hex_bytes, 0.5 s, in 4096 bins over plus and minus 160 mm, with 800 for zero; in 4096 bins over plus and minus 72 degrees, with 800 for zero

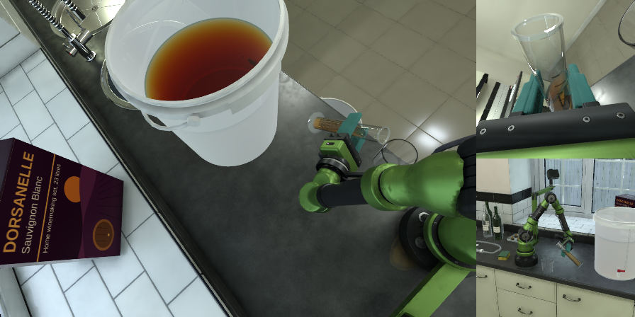R 197 555 270, 55 16 82, 46 76 -46, 38. Camera 702, -16 93 34, 99 17 0

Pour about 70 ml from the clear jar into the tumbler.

92196FAD479491D965B28
